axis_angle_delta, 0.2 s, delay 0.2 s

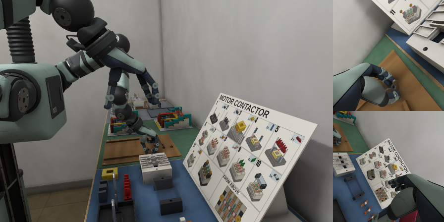R 369 -295 304, -1 0 -100, 95 30 -1, 81, tips 13 -10 103, 18 89 104, 3 90 105, -11 90 102. L 437 102 16, 0 1 -100, -99 -16 0, 22, tips 13 -22 105, 20 -56 106, 5 -57 105, -8 -34 55. Base. Camera 367 -780 394, 16 96 -23, 98 -17 -4

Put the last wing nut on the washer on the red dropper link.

right position: -0.1 0.0 0.0; rotation: -0.52 -0.85 0.02 0.1
left position: 0.0 0.0 -0.3; rotation: -0.80 -0.47 -0.37 0.1; gripper: 2.2; thumb: 0.0 -0.1 0.0; index: 0.0 0.2 0.0; middle: 0.0 0.1 0.0; ring: 0.0 0.0 0.0
base: 0.0 0.0 0.0
